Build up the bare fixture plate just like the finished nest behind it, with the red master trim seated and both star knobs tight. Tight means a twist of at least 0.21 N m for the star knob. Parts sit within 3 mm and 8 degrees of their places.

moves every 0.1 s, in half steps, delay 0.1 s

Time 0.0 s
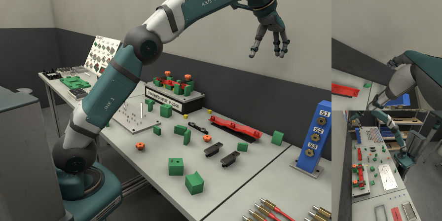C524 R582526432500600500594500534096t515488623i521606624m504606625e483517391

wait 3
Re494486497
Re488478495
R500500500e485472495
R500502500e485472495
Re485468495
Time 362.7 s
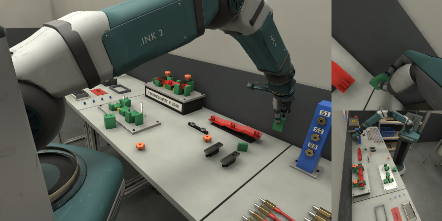C524 R600580421512599501575491566002t515534624i516557625m507545562e514486353

R423474427499502503500
R421480423499502503500
R420480421498504504500
R422480420498504504500
R428480419499504503500
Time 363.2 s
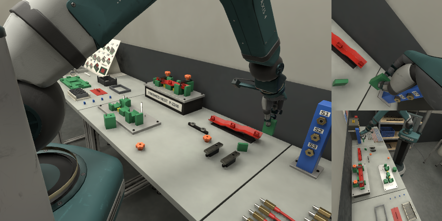C524 R581574401511599501576491564002t516534624i516557625m507545562e503464343

R438484413499508503500
R451488403498510504500
R471494394497514502500
R490498386498518501500
R501502386498520501500
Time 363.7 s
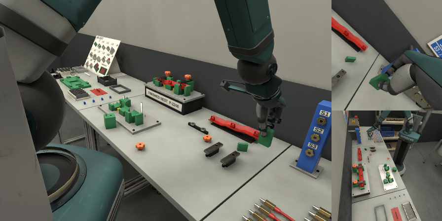C524 R570571374510599499584492554002t516534624i516557625m507545562e495453331

R509504391498520501500
R510504393499522503500
R509502391499522503500
R505502389498522501500
R501500389498522501500
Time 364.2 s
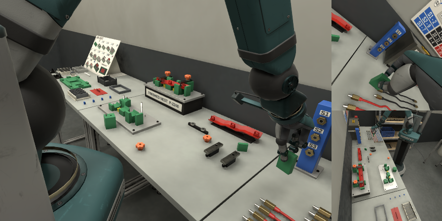C524 R571572350509600497592493539002t516534624i516557625m507545562e494449321

R499502390498524501500
R499502390500524500500
R500500387500526500500
R499498383498526501500
R498498381498526501500
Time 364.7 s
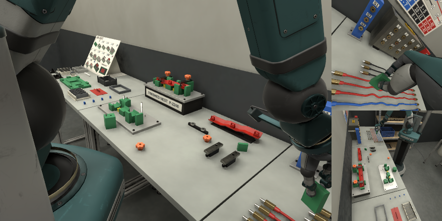C524 R571572323507600496598494518002t516534624i516557625m507545562e492447311

R499500383498526501500
R498500384498526501500
R493502388498526501500
R491504397500524500500
R491504408500522500500
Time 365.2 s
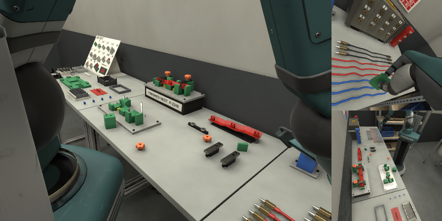C524 R570573294505600494600494493002t516534624i516557625m507545562e491447302

R494504430498516501500
R496502449498510501500
R499502470
hold
hold
